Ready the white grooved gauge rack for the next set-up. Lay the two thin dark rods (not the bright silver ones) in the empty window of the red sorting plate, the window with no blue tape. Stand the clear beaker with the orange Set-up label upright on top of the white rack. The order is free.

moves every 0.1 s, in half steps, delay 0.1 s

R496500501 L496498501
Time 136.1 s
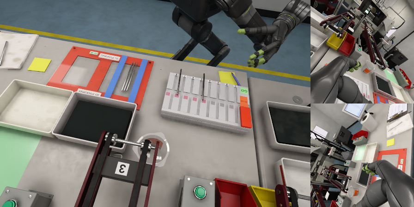C556 R489552430528519406410540481096t515488623i521606624m504606625r487607622l472604602e441566518 L578595376404526489486490599096t515512623i521394624m504394625r487393622l472396602e643644446

Lm500502500
Li498500500m500519499r500511501l500502501
Li496500500m500544485r500542494l502524507
Li495500500m502555462r502563467l506554496
Lm502540457r503550448l507560468
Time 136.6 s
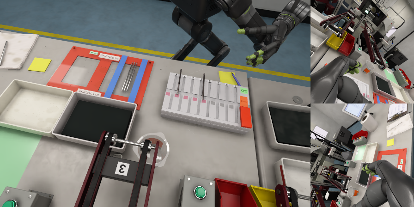C556 R489552430528519406410540481096t515488623i521606624m504606625r487607622l472604602e441566518 L578595376404526489486490599085t515512623i518395624m504429617r487424620l473412608e643644446

Li498500500m502517470l505537455
Ll501510465
Lm500501494l500500486
Lm500500495r500499495l500499495
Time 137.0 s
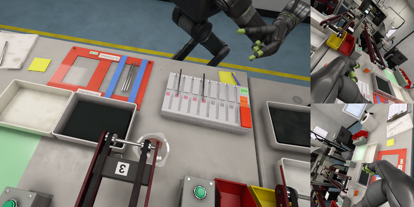C556 R489552430528519406410540481096t515488623i521606624m504606625r487607622l472604602e441566518 L578595376404526489486490599072t515512623i515395624m506457579r490461571l478461564e643644446

L496498500l501500497
L488498498499504496500r500500498
L476500495497512493500r500500499l500500499
L460500492496520489500e497490454
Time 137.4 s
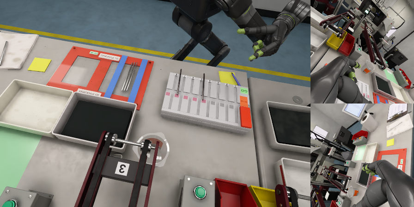C556 R489552430528519406410540481096t515488623i521606624m504606625r487607622l472604602e441566518 L577595376404527491488491599072t515512623i515394624m506457574r490460567l479461560e644643444

L444502490494526485500e493488436
L429500490492532480500e491480419
L419502492490536474500e490468411
L412502495485542469500e484458401
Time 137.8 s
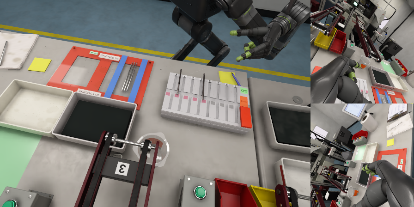C556 R489552430528519406410540481096t515488623i521606624m504606625r487607622l472604602e441566518 L566596375408538507506496600072t515512623i515394624m506457574r490460566l479461560e642639430

L408506501482544466500e479448399
L405508504481548463500e476438398
L408510507479546459500e470428400
L415510508478546455500e466418404
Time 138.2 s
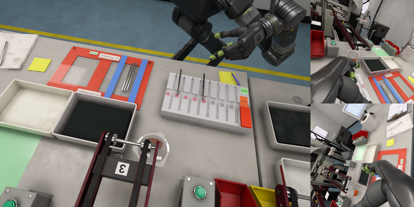C556 R489552430528519406410540481096t515488623i521606624m504606625r487607622l472604602e441566518 L549598375425560528536502593072t515512623i515394624m506457574r490460566l479461560e638627410

L426512510475544454500e464414415
L437512510475542454500e462412427
L451514507476536456500e463412441
L461512505477530460500e466418453
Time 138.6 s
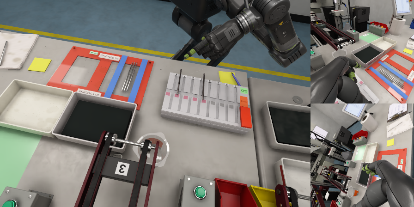C556 R489552430528519406410540481096t515488623i521606624m504606625r487607622l472604602e441566518 L537602377457584534562500578072t515512623i515394624m506457574r490460566l479461560e630610395

L471512503481526463500e468426463
L478508500484522470500
L487502499486516476500
L493502499491510482500
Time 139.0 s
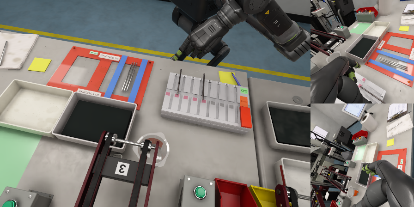C556 R489552430528519406410540481096t515488623i521606624m504606625r487607622l472604602e441566518 L533605377482594529573494568072t515512623i515394624m506457574r490460566l479461560e626599390

L496500501494506490500
hold
hold
L499498503500500500500
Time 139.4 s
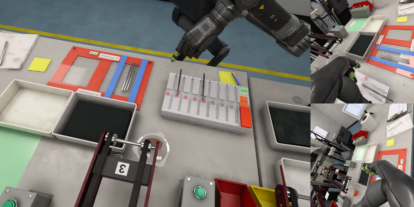C556 R489552430528519406410540481096t515488623i521606624m504606625r487607622l472604602e441566518 L532605376491596525576490564072t515512623i515394624m506457574r490460566l479461560e624594388

hold
R499498503
hold
L499498503499502498500
L499498503499504498500
L498498505497506499500
L496498506498508501500
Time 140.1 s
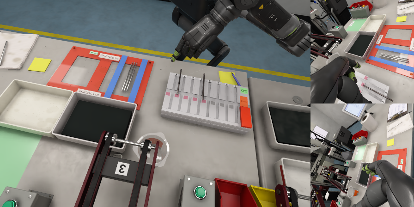C556 R489552430528519406410540481096t515488623i521606624m504606625r487607622l472604602e441566518 L532605376492597525577490563072t515512623i515394624m506457574r490460566l479461560e623593388

L496498506498510501500
L496498506498512501500
L494498507496514500500
L494498507496514500500
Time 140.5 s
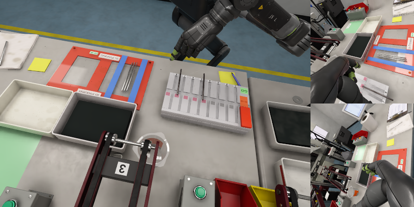C556 R489552430528519406410540481096t515488623i521606624m504606625r487607622l472604602e441566518 L531605377494597524582491557072t515512623i515394624m506457574r490460566l479461560e623593388

L494500507496514500500
L495500509496516500500
L497500508496518500500
L497498508494518502500
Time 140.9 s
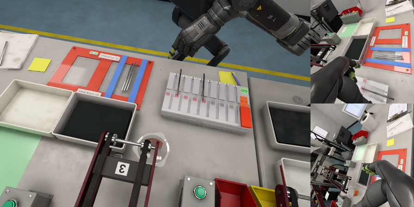C556 R489552430528519406410540481096t515488623i521606624m504606625r487607622l472604602e441566518 L531606378496598521586492550072t515512623i515394624m506457574r490460566l479461560e623592388

L496498506494518502500e500502500
L496498506494520502500e500500500
L498498505494520500500e500500500
L500498504493518503500e500504500
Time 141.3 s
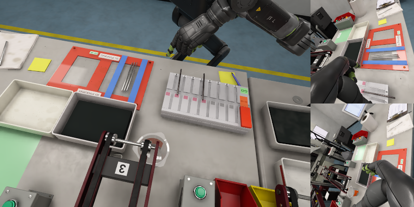C556 R489552430528519406410540481096t515488623i521606624m504606625r487607622l472604602e441566518 L530606379498598518592495539072t515512623i515394624m506457574r490460566l479461560e623592387

L501498502493518503500e503506501
L501498502493520505500e503508501
L503498501494518502500e503508503
L503500501495518504500e503510503
